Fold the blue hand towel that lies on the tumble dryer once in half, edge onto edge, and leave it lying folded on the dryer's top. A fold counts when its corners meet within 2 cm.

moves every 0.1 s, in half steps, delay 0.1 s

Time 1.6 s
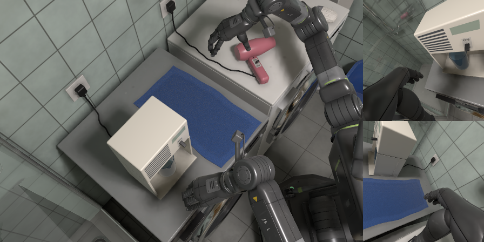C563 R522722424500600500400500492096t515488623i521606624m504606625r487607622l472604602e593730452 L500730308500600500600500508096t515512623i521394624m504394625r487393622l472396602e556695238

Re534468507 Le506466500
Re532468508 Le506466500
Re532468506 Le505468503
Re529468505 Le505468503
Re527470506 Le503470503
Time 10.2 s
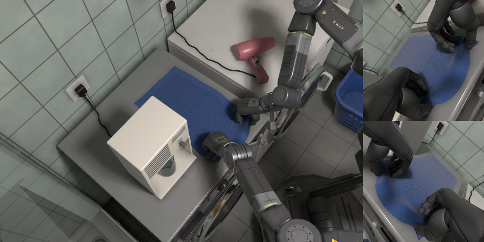C563 R536783388494600495406496535023t515524625i521560626m504564625r488562622l472563609e587700447 L511783361491600499543503410024t515476624i521435626m504438626r488438622l472438609e551709271

R494504502t500507500m500495500r500495500l500495500 L497506503t500495500i500506500m500506500r500505500l500505500
R494504502t500507499i500494499m500495500r500494500l500495500 L497506503t501494500i500506500m500506500r500505500l500505500
R494504502t500507499i500495499m500495500r500494500l500495500 L497506503t501494500i500506500m500506500r500505500l500505500
R494504502t500507499i500495499m500495500r500494500l500495500 L498506501t501494500i500506500m500506500r500506500l500505500
R494504502t500504500i500495499m500495500r500494500l500495500 L498506501t500494500i500506500m500507499r500506500l500505500
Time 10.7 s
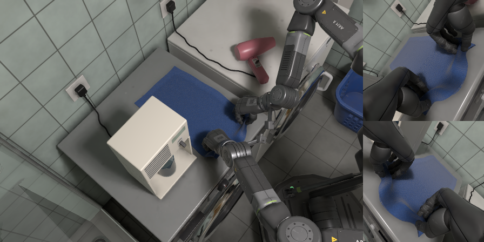C563 R534783388494600495406496535008t515531625i521551625m504556625r488553622l472554609e587700447 L510783363491600499543503410009t515469625i521444626m504446626r488446622l472446609e551709272

R494504502t500502500m500495500 L498506501t500493500i500507499r500505500
Rm500495500 L498506501t501495499i500505499m500503498
Rm500494500 Lt501486496i500507497m500506497
Rt500511498i499496499m500498499 Lt502477493i499511496m501508496
Rt501519495i498492497m500497498 Lt503472491i499513495m501509496
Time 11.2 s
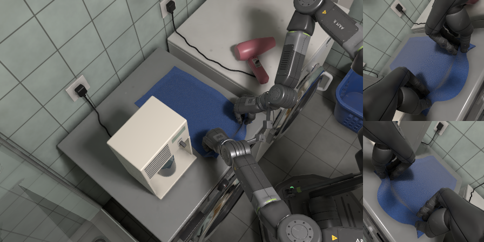C563 R533782389494600495406496535006t515529626i522549625m504551626r488547622l472549609e587700447 L509783363491600499543503410004t514469626i521449626m504450626r487452622l472451609e552709273

Rt502527491i498488495m500495496 Lm501509496
Rt502526491
Ri499487494 Lt503473490i497513494
hold
Rt502525491
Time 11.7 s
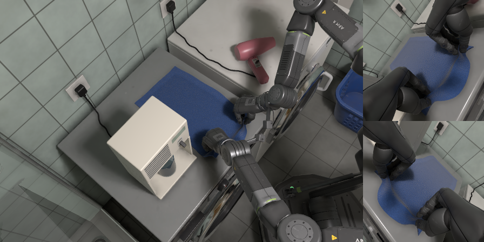C563 R533782389494600495406496535001t516532625i522549625m504549624r488547622l472549609e587700447 L509782363490600499543503410003t515467626i522450626m504450627r487451623l472451609e552709273

Lt503473490
R500502500
R494486502i496487494 L496492499
R489464504502498499500 L491472503503498501500e501508496
R481430506500496500500 L486442509505496503500e501510491
R482402508500494500500 L487416511507494502500e501512489
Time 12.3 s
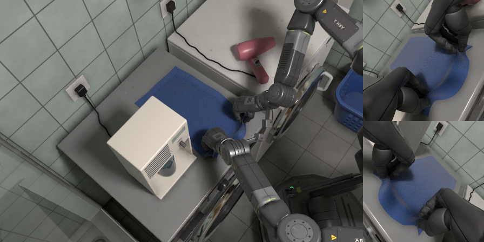C563 R532780389494600495406496535001t513534625i517550625m504549625r488547622l472549609e588699448 L508781364490600499543503410002t514467626i520449626m503450627r487451623l472451609e552709273

R485384513499494498500 L490396514507494502500e499492496
R495380516 L497392516506494504500e496470499
R503380522499498496500 L510390522508496504500e492452503
R513386527498498494500 L519394525508498506500e494450500
R523388532497498492500 L530394528508500506500e496450499
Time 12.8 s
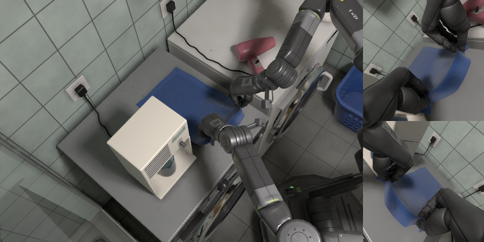C563 R529758393496600495405497531001t513534625i517550625m504549625r488547622l472549609e599693452 L506761367488599503547508412002t513467626i520449626m503450627r487451623l472451609e551706271

R530386532497500492500 L537392528508502506500e497440499
R535386528497500492500 L542390524508500504500e499434503
R533386523498500494500 L540390518509500503500e500436500
R530384513 L535388509510500505500e502438493
R526382502502500499500e500492500 L529386499508500506500e506422487
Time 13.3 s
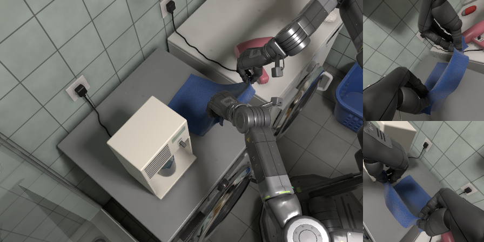C563 R536728401501600492405503531001t513534625i517550625m504549625r488547622l472549609e611693455 L515733375484598511546517413002t513466625i520449626m503449627r487451623l472451609e550692271

R524380490503500503500e477470495 L525382487508500504500e511414482
R521382480504500507500 L523382480508500504500e517406475
R521382476503500509500 L522382478508500504500e521412474
R521384476503500508500 L521384476508500504500e524418477
R522390478502500506500 L522392478507500502500e523434480
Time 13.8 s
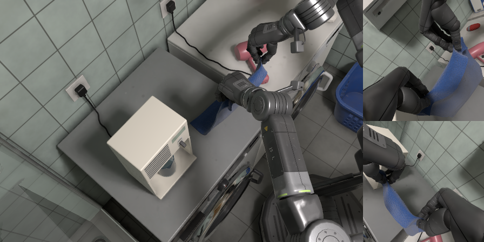C563 R541701399497600494405499531001t513534625i517550625m504549625r488547622l472549609e606686453 L520706373481597517546525414002t513466625i520448626m503449627r487451623l472451609e553672265

R521400480 L521400480505500503500
R518418484 L520418483505500503500
R515438487 L516438486
R509464490 L509466490
L505482496
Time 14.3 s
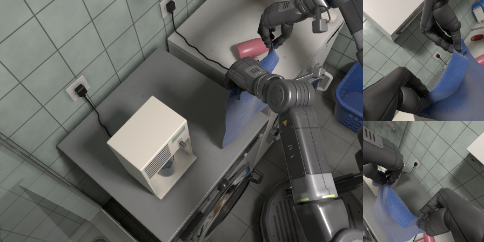C563 R546679395495600495405497531001t513534625i517550625m504549625r488547622l472549609e599674450 L525685369479595522545529416002t513466625i520448626m503449627r487451623l472451609e557661260

hold
hold
hold
hold
hold
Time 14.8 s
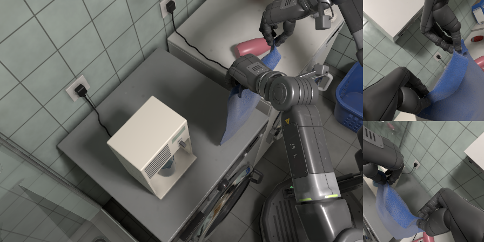C563 R546678395495600495405497531001t513534625i517550625m504549625r488547622l472549609e598673449 L525683368479595522545529416002t513466625i520448626m503449627r487451623l472451609e557660260

R501498496 L501500496
R501498496
hold
hold
hold
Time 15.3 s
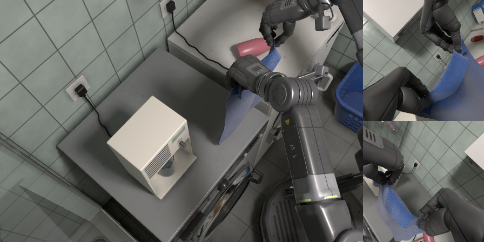C563 R546678394495600495405497531001t513534625i517550625m504549625r488547622l472549609e598673449 L525683368479595522545529416002t513466625i520448626m503449627r487451623l472451609e557660260

hold
hold
hold
hold
hold
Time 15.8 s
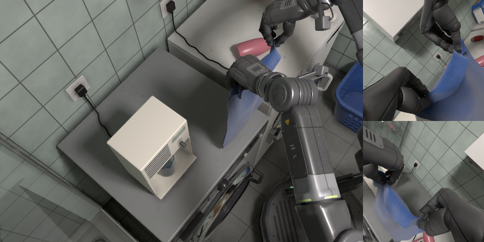C563 R546678394495600495405497531001t513534625i517550625m504549625r488547622l472549609e598673449 L525683368479595522545529416002t513466625i520448626m503449627r487451623l472451609e557660260

hold
hold
hold
hold
hold
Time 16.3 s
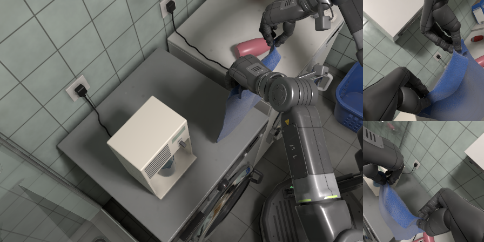C563 R546678394495600495405497531001t513534625i517550625m504549625r488547622l472549609e598673449 L525683368479595522545529416002t513466625i520448626m503449627r487451623l472451609e557660260

hold
hold
hold
hold
hold
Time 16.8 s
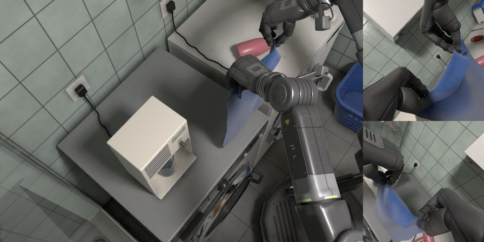C563 R546678394495600495405497531001t513534625i517550625m504549625r488547622l472549609e598673449 L525683368479595522545529416002t513466625i520448626m503449627r487451623l472451609e557660260

hold
hold
hold
hold
hold
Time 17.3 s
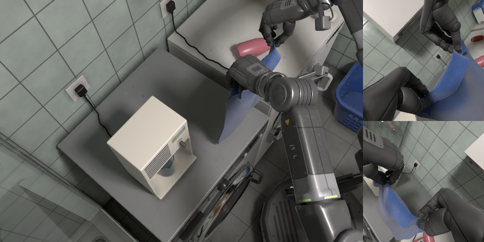C563 R546678394495600495405497531001t513534625i517550625m504549625r488547622l472549609e598673449 L525683368479595522545529416002t513466625i520448626m503449627r487451623l472451609e557660260

hold
hold
hold
hold
hold
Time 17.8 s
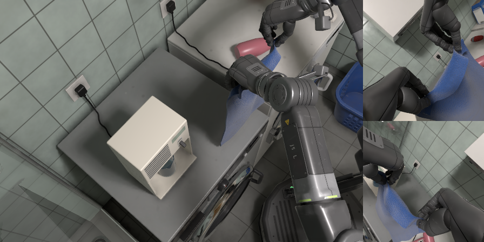C563 R546678394495600495405497531001t513534625i517550625m504549625r488547622l472549609e598673449 L525683368479595522545529416002t513466625i520448626m503449627r487451623l472451609e557660260

hold
hold
hold
hold
hold
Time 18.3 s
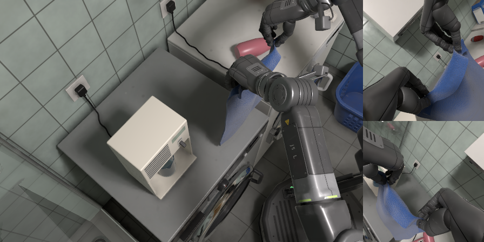C563 R546678394495600495405497531001t513534625i517550625m504549625r488547622l472549609e598673449 L525683368479595522545529416002t513466625i520448626m503449627r487451623l472451609e557660260

hold
hold
hold
hold
hold
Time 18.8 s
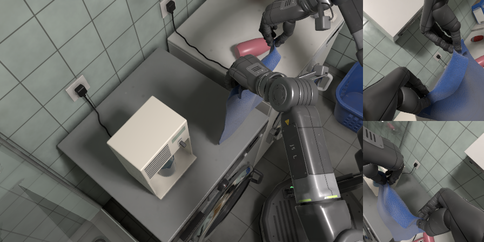C563 R546678394495600495405497531001t513534625i517550625m504549625r488547622l472549609e598673449 L525683368479595522545529416002t513466625i520448626m503449627r487451623l472451609e557660260

hold
hold
hold
hold
hold
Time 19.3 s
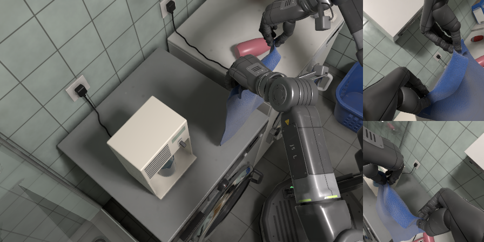C563 R546678394495600495405497531001t513534625i517550625m504549625r488547622l472549609e598673449 L525683368479595522545529416002t513466625i520448626m503449627r487451623l472451609e557660260

hold
hold
hold
hold
hold
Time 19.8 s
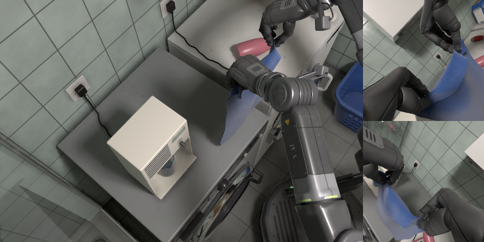C563 R546678394495600495405497531001t513534625i517550625m504549625r488547622l472549609e598673449 L525683368479595522545529416002t513466625i520448626m503449627r487451623l472451609e557660260

hold
hold
hold
hold
hold
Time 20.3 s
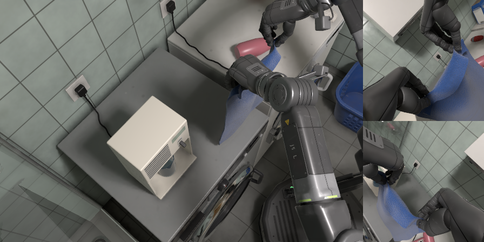C563 R546678394495600495405497531001t513534625i517550625m504549625r488547622l472549609e598673449 L525683368479595522545529416002t513466625i520448626m503449627r487451623l472451609e557660260

hold
hold
hold
Le511480501
Le521460499
Le528448501
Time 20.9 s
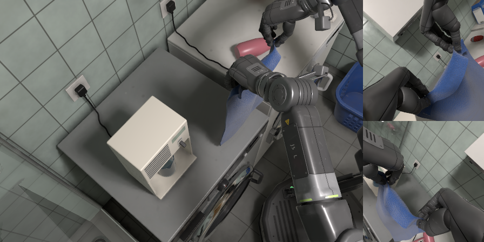C563 R546678394495600495405497531001t513534625i517550625m504549625r488547622l472549609e598673449 L525683368479595522545529416002t513466625i520448626m503449627r487451623l472451609e558659260

R503496497 Le530448502
R502502493 L501500491e525460498
R500506487 L503504484503500501500e515478489
R500512481 L504506475503500503500
R499514477 L505510471503500503500
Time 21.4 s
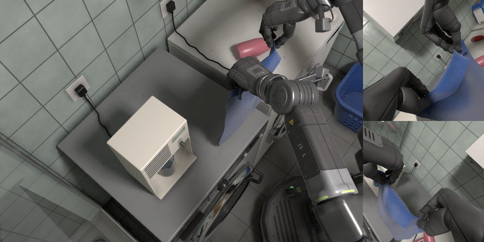C563 R546679393495600495405497531001t513534625i517550625m504549625r488547622l472549609e598673449 L525684367478595522545530416002t513466625i520448626m503449627r487451623l472451609e563649259

R500514475 L507508466503498503500
R501514472 L511510463504498501500
R501516472 L513508462
R501518477 L512510466503500501500
R497522486 L506516481504500505500
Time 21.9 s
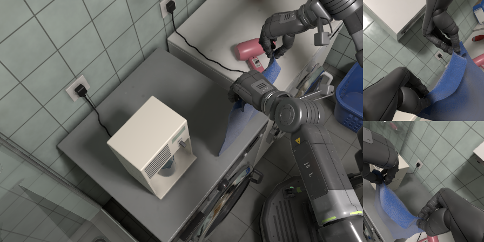C563 R545683387495600495405497531001t513534625i517550625m504549625r488547622l472549609e596672448 L527686359477594525545533417002t513466625i520448626m503449627r487451623l472451609e565649250

R493528498 L495526497506498506500
R486530509 L483530512508496506500e492508509
R480530515 L473530522510496505500e487512519
R472524522 L465526527510498505500
R465520527 L460522530510498505500
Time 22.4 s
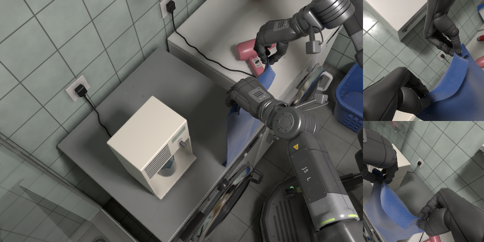C563 R542690389495600495405497531001t513534625i517550625m504549625r488547622l472549609e596675449 L523692361472591530545540420002t513466625i520448626m503449628r487451623l472451609e564651249

R456522532 L452524533509496508500
R449530536 L448532539511496509500
R444546542 L442548541511496509500
R441560545 L441560543513496508500
R441570543 L441568543514496510500i500515494
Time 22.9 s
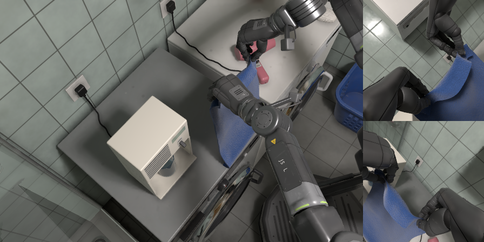C563 R531698398495600495405497531001t513534625i517550625m504549625r488547622l472549609e599681451 L511701371467587536545549425002t513466625i520448626m503449628r487451623l472451609e557660257

R442578541 L443572543516496511500
R444582540e515520506 L442574541516496511500e471638539
R444582540e515520506 L443574538516494509500
R444580540499500503500 L445574537514494510500
R441586543 L444580540514496510500
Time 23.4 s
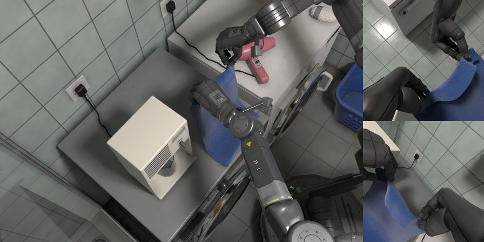C563 R517717409496600495405497531001t513534625i517550625m504549625r488547622l472549609e602687453 L497718382459579545544560433002t514466625i522448626m503449628r487451623l472451609e550687267

R439582544 L444576540514496510500
R441580543 L446574539514496510500
R447570537 L454568532511496509500
R458556531 L463554527511496509500
R469540521 L473538520509496508500
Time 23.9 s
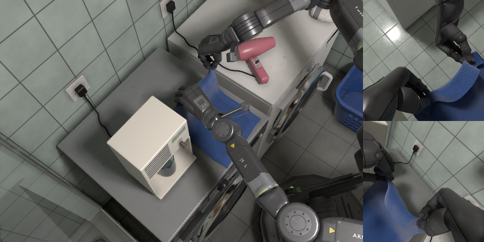C563 R503737420495600494405497530001t513534625i517550625m504549625r488547622l472549609e599690452 L484736392453572551541569441002t514465625i522447626m503449628r487450623l472451609e554712282

R479528513 L481528513508496506500
R488516508 L491516505
R495506504 L498508501
L502498499501500502500
hold
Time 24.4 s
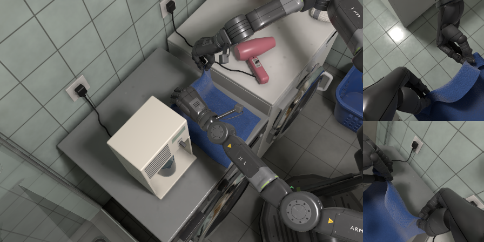C563 R499742423495600494405497530001t513534625i517550625m504549625r488547622l472549609e597691451 L480742395450568554540573445002t514465625i522447626m503448628r487450623l472451609e560721292

R503496497
hold
hold
hold
R504496499 L504494499
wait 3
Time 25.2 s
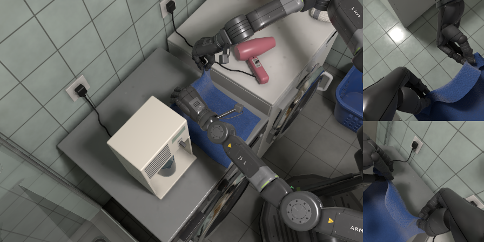C563 R499742423495600494405497531001t513534625i517550625m504549625r488547622l472549609e597691452 L480741395450568554540573445002t514465625i522447626m503448628r487450623l472451609e560720293

hold
R514496485 L518496484
R526498472 L533498468499500498500e486514439
R545504451 L553506444497500497500e481520405
R557510437 L566512432494502496500
R563520430 L574522425494502496500
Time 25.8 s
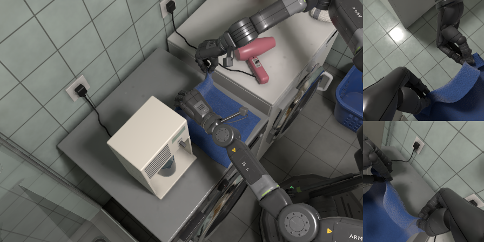C563 R503742419494600494405496531001t513534625i517550625m504549625r488547622l472549609e598691452 L484742390450569553541572444002t514465625i522447626m503448628r487450623l472451609e557723282

R564524432 L574526426494502496500
R561530435 L572532432491504492500
R559536436 L567538435485504488500
R555546437500500500500 L564548438478506484500
R552556442 L557554443472506480500
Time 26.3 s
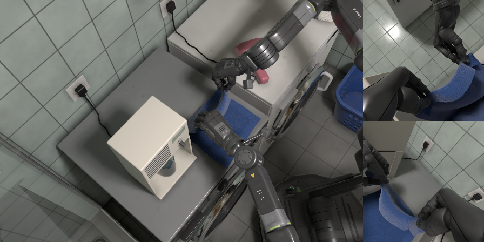C563 R517749403494600494405496531001t513534625i517550625m504549625r488547622l472549609e600693452 L501749373455575549543566439002t514465625i522448626m503449628r487450623l472451609e557728258

R544558449 L547556451470508479500e478426467
R536554456 L537550458467508477500e475416487
R523546463e468502487 L526544466467508477500e475410506
R519540468 L521540474467506477500e478410522
R514536474500498500500 L516536478468504479500e482412534
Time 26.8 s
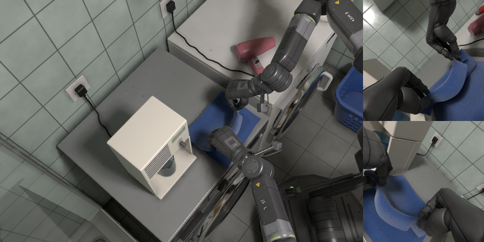C563 R526762391494600494405496531001t513534625i517550625m504549625r488547622l472549609e594695451 L512762361471591530548541423002t514466625i522448626m503449628r487451623l472451609e552713251

R518538477500496500500 L514536478468502479500e486420545
R517536482500494500500 L514532480470500480500e491436543
R516532486500492500500 L514530485473498482500
R513526489500492500500 L511524488478496486500
R510520492500494500500 L508518491484498491500e498498526
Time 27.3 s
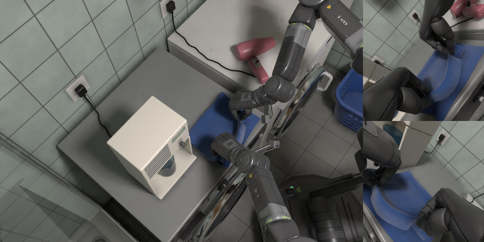C563 R529771386495600494404496527001t513534625i517550625m504549625r488547622l472549609e589697448 L515772355486599507551513415002t514467626i522449626m503450627r487451623l472451609e550696260

R507510496 L504508494492498494500
L505504496
hold
hold
hold
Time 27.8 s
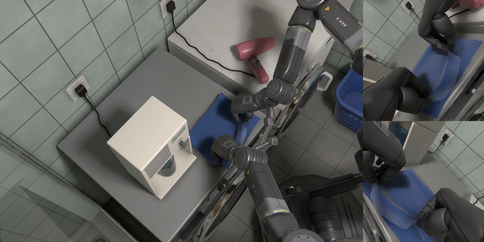C563 R530774385495600494403497525001t513534625i517550625m504549625r488547622l472549609e589698448 L516774354491600499553504415002t514467626i521449626m503450627r487451623l472451609e550696263

hold
hold
R500498500 L502500499
hold
hold
L502498499
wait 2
R509498495 L503504497
R514498491 L506510494e501520496
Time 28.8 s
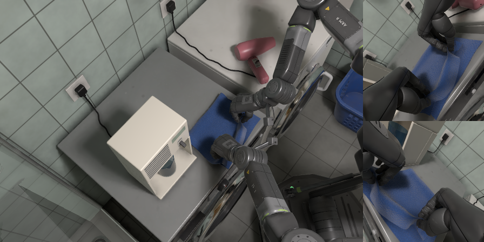C563 R530775386495600494403497525001t513534625i517550625m504549625r488547622l472549609e589698448 L516775354491600499553504415002t514467626i521449626m503450627r487451623l472451609e550696263

R520498489 L506516494e502528493
R520498489 L506514494e502530493
R520498489 L505514496e501522502
R520498491 L503512497e501516502
R521498493 L501512497
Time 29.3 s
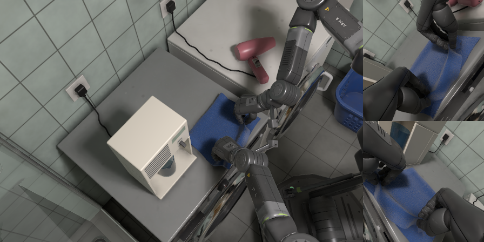C563 R533775384495600494403496525001t513534625i517550625m504549625r488547622l472549609e588698448 L517778353491600499553504415002t514467626i521450626m503450627r487451623l472451609e550702261

R519498494 L501510497
L503506497
L501502497
L501500497
hold
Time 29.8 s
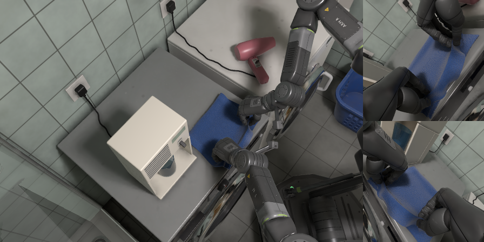C563 R537775382495600494403497525001t513534625i517550625m504549625r488547622l472549609e589699448 L517781353491600499553504415002t514467626i522449626m503450627r487451623l472451609e550703261

hold
L501498497501500502500t503477492i499510496m501506496r500499499l500497501
L500498500503500503500t502493497i500495500m500491499r499486501l498488502
L500498500508500504500t501512499i499480501m500477499r499475501l498476501
L500498500508500506500t501520499i500476500m500475500r500474500l500475500
L501496502508500506500t500523500i499475499m501482499r501484499
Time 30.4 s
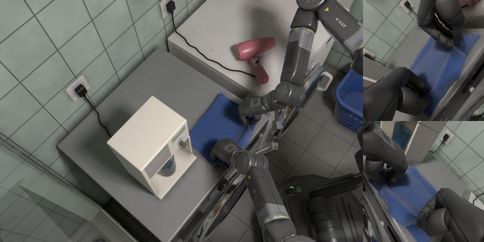C563 R536775383495600494403497525001t513534625i517550625m504549625r488547622l472549609e589699448 L517781354489599502553508415017t515469624i522439626m503436626r486434624l470435611e550704261

L501496504508500506500t500513500i499486499m501489499r501491498l501490499
L501494502510500505500t500506499i499494499m500495499l502493499
L500496500511500507500t500503499
L500496500511500507500t500501500
L501496502508500506500t500499500r500499500
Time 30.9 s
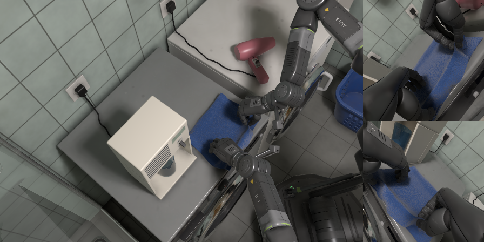C563 R536775383495600494403497525001t513534625i517550625m504549625r488547622l472549609e589699448 L516780354485598508552515416052t515487624i521420625m504420625r487421622l472419610e551709257

L499496503508500506500
Lt500497500
L499498503505500503500
L499498503t500498501
L497500503503500501500
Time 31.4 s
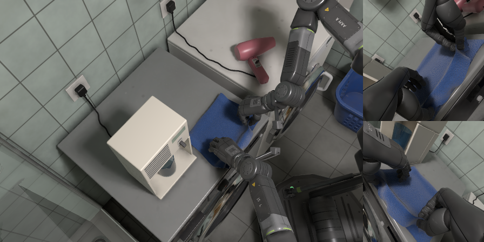C563 R536775383495600494403497525001t513534625i517550625m504549625r488547622l472549609e589699448 L516780356481597514552522417050t515486624i521420625m504420625r487420622l473418609e552713255

L499500503
L499498504
L499498504
L499498503
hold
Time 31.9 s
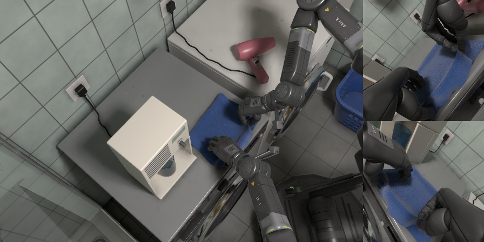C563 R536775383495600494403497525001t513534625i517550625m504549625r488547622l472549609e589699448 L515780357481597515552523417050t515485625i521420625m504420625r487420622l473418609e552713256

Lt500500499
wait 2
R508492499504500499500
R513488502507498496500
R517488501508498493500 L500500500
R518492502508500493500
